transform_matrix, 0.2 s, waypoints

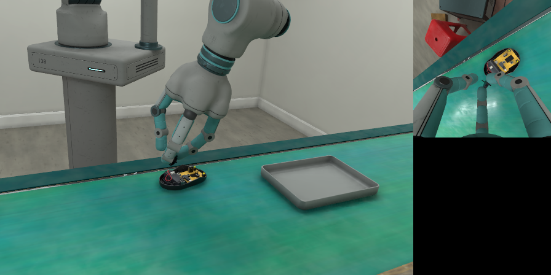R 458 496 79, 2 -37 -93, 28 90 -35, 22, tips 0 -21 179, 18 10 179, -18 10 179. Camera 1062 753 388, -88 -28 -39, -33 94 8
matrix: -0.961 0.276 0.018 0.458 0.250 0.895 -0.369 0.496 -0.118 -0.350 -0.929 0.079; gripper: 0.022; thumb: 0.000 -0.021 0.179; index: 0.018 0.010 0.179; middle: -0.018 0.010 0.179

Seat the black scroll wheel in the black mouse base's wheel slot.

matrix: -0.923 0.384 -0.035 0.435 0.378 0.883 -0.279 0.507 -0.076 -0.271 -0.960 0.069; gripper: 0.008; thumb: 0.000 -0.020 0.179; index: 0.012 0.009 0.176; middle: -0.013 0.009 0.176
